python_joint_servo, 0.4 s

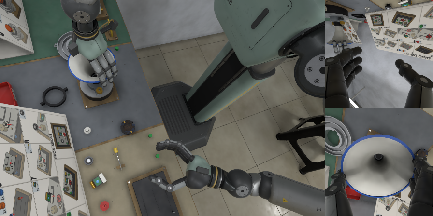R joints 110 18 -113 99 -70 16 51, 519 -70 178, 0 0 -100, -48 88 0, 126, tips 0 -78 143, 23 69 147, 0 77 145, -23 71 147. L joints 24 93 -92 129 47 12 -38, 428 282 176, 81 -57 -12, 57 82 3, 71, tips 0 45 145, 23 -43 147, 0 -44 147, -23 -44 147. Torso joints 750. Base. Camera 550 296 766, -30 -26 -92, -92 35 20
right.servo_j([1.925, 0.318, -1.978, 1.733, -1.229, 0.281, 0.899])
right.gripper.move(0.126)
right.move_thumb(0.000, -0.078, 0.143)
right.move_index(0.023, 0.069, 0.147)
right.move_middle(0.000, 0.077, 0.145)
right.move_ring(-0.023, 0.071, 0.147)
left.servo_j([0.411, 1.621, -1.598, 2.251, 0.815, 0.217, -0.666])
left.gripper.move(0.071)
left.move_thumb(0.000, 0.045, 0.145)
left.move_index(0.023, -0.043, 0.147)
left.move_middle(0.000, -0.044, 0.147)
left.move_ring(-0.023, -0.044, 0.147)
torso.move(0.750)
base.move(0.000, 0.000, 0.000)

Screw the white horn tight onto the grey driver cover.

right.servo_j([1.917, 0.313, -1.972, 1.720, -1.238, 0.282, 1.744])
right.gripper.move(0.123)
right.move_thumb(0.000, -0.064, 0.148)
right.move_index(0.023, 0.061, 0.149)
right.move_middle(0.000, 0.068, 0.148)
right.move_ring(-0.023, 0.065, 0.149)
left.servo_j([0.411, 1.620, -1.597, 2.249, 0.815, 0.217, -0.667])
left.gripper.move(0.072)
left.move_index(0.023, -0.044, 0.147)
